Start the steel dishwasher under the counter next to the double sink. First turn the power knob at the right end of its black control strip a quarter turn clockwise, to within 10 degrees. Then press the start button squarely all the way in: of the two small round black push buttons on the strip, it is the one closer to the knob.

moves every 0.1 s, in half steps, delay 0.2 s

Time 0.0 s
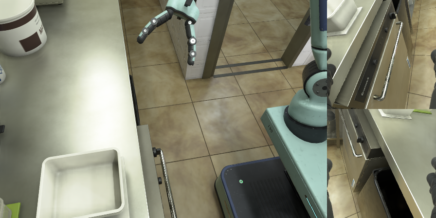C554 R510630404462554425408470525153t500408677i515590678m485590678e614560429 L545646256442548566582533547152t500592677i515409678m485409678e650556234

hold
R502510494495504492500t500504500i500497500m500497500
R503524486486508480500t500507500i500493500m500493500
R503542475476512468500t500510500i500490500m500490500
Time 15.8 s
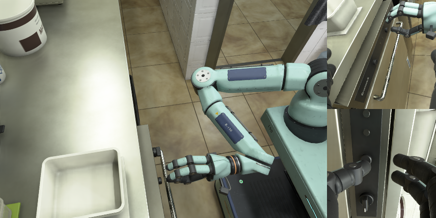C554 R515677313402500482500400500034t500471677i515527678m485528678e550675407 L545646256442548566582533547152t500592677i515409678m485409678e650556234

hold
hold
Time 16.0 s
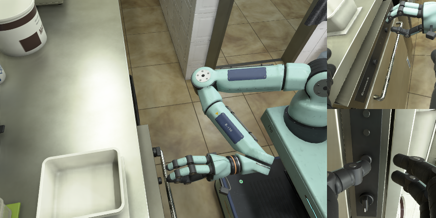C554 R515677313402500482500400500034t500471677i515527678m485528678e550675407 L545646256442548566582533547152t500592677i515409678m485409678e650556234

hold
hold
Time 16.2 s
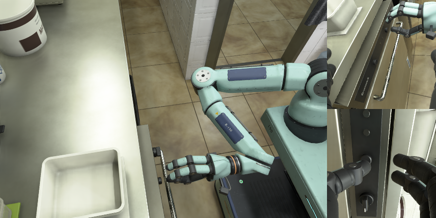C554 R515677313402500482500400500034t500471677i515527678m485528678e550675407 L545646256442548566582533547152t500592677i515409678m485409678e650556234

hold
hold
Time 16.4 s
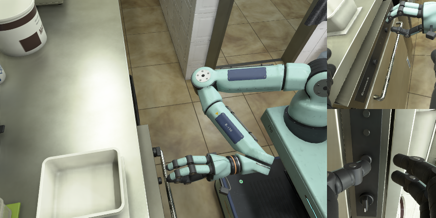C554 R515677313402500482500400500034t500471677i515527678m485528678e550675407 L545646256442548566582533547152t500592677i515409678m485409678e650556234

hold
hold
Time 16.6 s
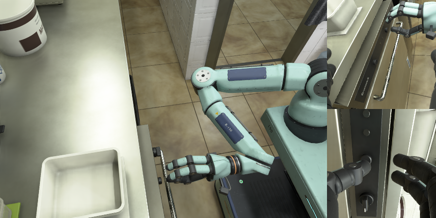C554 R515677313402500482500400500034t500471677i515527678m485528678e550675407 L545646256442548566582533547152t500592677i515409678m485409678e650556234

hold
hold
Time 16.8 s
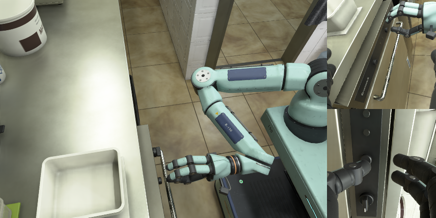C554 R515677313402500482500400500034t500471677i515527678m485528678e550675407 L545646256442548566582533547152t500592677i515409678m485409678e650556234

hold
hold
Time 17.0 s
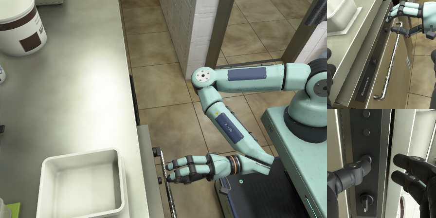C554 R515677313402500482500400500034t500471677i515527678m485528678e550675407 L545646256442548566582533547152t500592677i515409678m485409678e650556234

hold
hold
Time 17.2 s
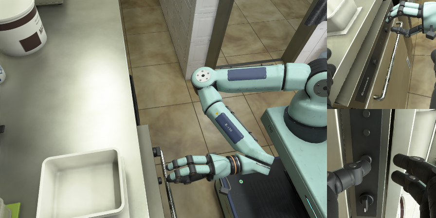C554 R515677313402500482500400500034t500471677i515527678m485528678e550675407 L545646256442548566582533547152t500592677i515409678m485409678e650556234

hold
hold
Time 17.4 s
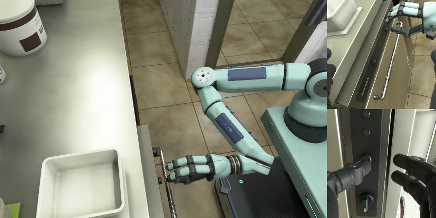C554 R515677313402500482500400500034t500471677i515527678m485528678e550675407 L545646256442548566582533547152t500592677i515409678m485409678e650556234

hold
hold
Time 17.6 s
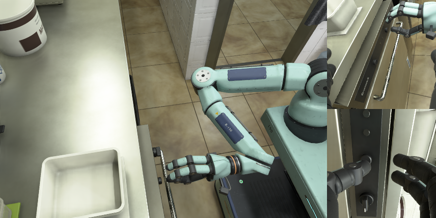C554 R515677313402500482500400500034t500471677i515527678m485528678e550675407 L545646256442548566582533547152t500592677i515409678m485409678e650556234

hold
hold
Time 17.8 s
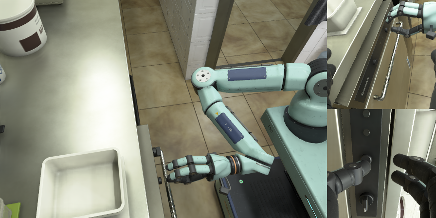C554 R515677313402500482500400500034t500471677i515527678m485528678e550675407 L545646256442548566582533547152t500592677i515409678m485409678e650556234

hold
hold
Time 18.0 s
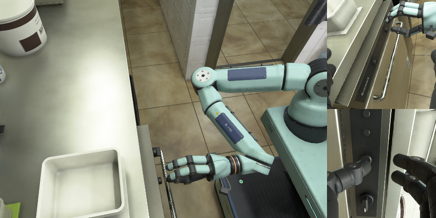C554 R515677313402500482500400500034t500471677i515527678m485528678e550675407 L545646256442548566582533547152t500592677i515409678m485409678e650556234

hold
hold
